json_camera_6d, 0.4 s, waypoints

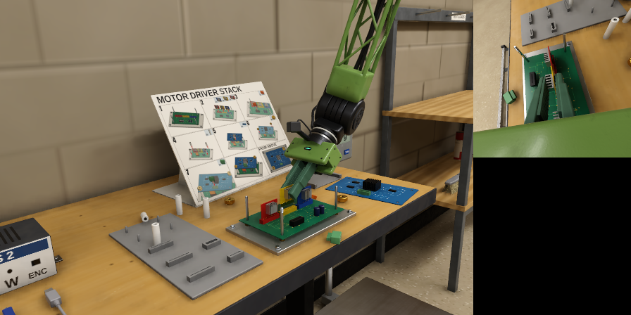R 104 83 819, -55 78 -31, -65 -16 74, 14. Base. Camera 1157, -5 -96 -26
{"arm": {"position": [0.104, 0.083, 0.819], "rotation": [-0.526, -0.609, -0.594, -0.650, -0.163, 0.742], "gripper": 0.014}, "base": [0.000, 0.000, 0.000]}

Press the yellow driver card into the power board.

{"arm": {"position": [0.105, 0.085, 0.820], "rotation": [-0.527, -0.608, -0.594, -0.650, -0.162, 0.742], "gripper": 0.000}, "base": [0.000, 0.000, 0.000]}
